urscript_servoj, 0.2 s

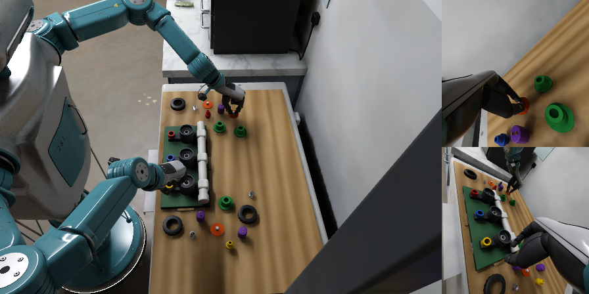R joints 127 53 -124 130 -112 43 -130, 446 -149 128, 0 0 -100, 79 61 0, 10, tips 15 29 125, 16 65 126, 6 43 74. L joints 107 34 -119 85 59 -44 71, 647 201 56, 5 -1 -100, -100 2 -5, 0, tips 15 -37 124, 16 -57 126, 7 -45 62. Torso joints 278. Base. Camera 526 -589 900, 6 60 -80, 100 -6 3
servoj([2.2224, 0.9180, -2.1652, 2.2635, -1.9567, 0.7464, -2.2759]) # right
rq_move(228) # right
set_thumb([0.015, 0.029, 0.125]) # right
set_index([0.016, 0.065, 0.126]) # right
set_middle([0.006, 0.043, 0.074]) # right
servoj([1.8716, 0.5916, -2.0847, 1.4845, 1.0211, -0.7722, 1.2424]) # left
rq_move(255) # left
set_thumb([0.015, -0.037, 0.124]) # left
set_index([0.016, -0.057, 0.126]) # left
set_middle([0.007, -0.045, 0.062]) # left
set_torso([0.278])
set_base([0.000, 0.000, 0.0000])

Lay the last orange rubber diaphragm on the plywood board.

servoj([2.2294, 0.9373, -2.1672, 2.2922, -1.9596, 0.7517, -2.2795]) # right
rq_move(227) # right
set_thumb([0.015, 0.028, 0.125]) # right
set_index([0.015, 0.065, 0.126]) # right
set_middle([0.006, 0.043, 0.073]) # right
servoj([1.8505, 0.5704, -2.1171, 1.4570, 0.9814, -0.7466, 1.3010]) # left
set_thumb([0.016, -0.045, 0.122]) # left
set_index([0.017, -0.048, 0.123]) # left
set_torso([0.277])
set_base([0.000, 0.000, 0.0002])
